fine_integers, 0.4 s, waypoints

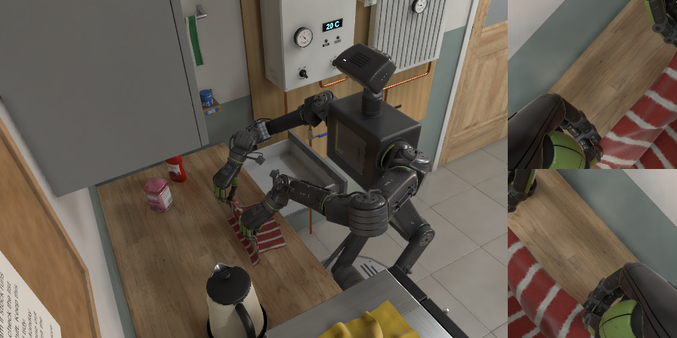R 506 -151 1026, 5 2 -100, 95 31 5, 0, tips 17 46 121, 20 59 125, 4 56 124, -13 54 122, -28 55 109. L 500 43 1026, 6 -2 -100, -96 27 -7, 0, tips 15 -44 122, 19 -57 125, 3 -56 125, -13 -51 122, -27 -53 109. Base. Camera 798 879 2002, -28 -73 -62, -90 43 -9
50559,-15094,102552,18322,25179,719,0,1666,4612,12110,2033,5878,12470,384,5596,12390,-1277,5368,12202,-2755,5512,10900,49995,4308,102568,-18668,24737,-786,0,1517,-4360,12228,1890,-5693,12491,307,-5633,12477,-1280,-5127,12177,-2721,-5285,10932,0,0,0

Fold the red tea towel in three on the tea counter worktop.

55367,-14965,103338,18311,25157,754,0,1894,6553,11088,1981,4317,11846,443,5019,12115,-1279,5363,12203,-2764,5542,10901,53999,4441,103392,-18669,24724,-819,34,1852,-6749,11030,1959,-4131,11874,404,-4799,12077,-1281,-5122,12178,-2715,-5281,10932,0,-1,1
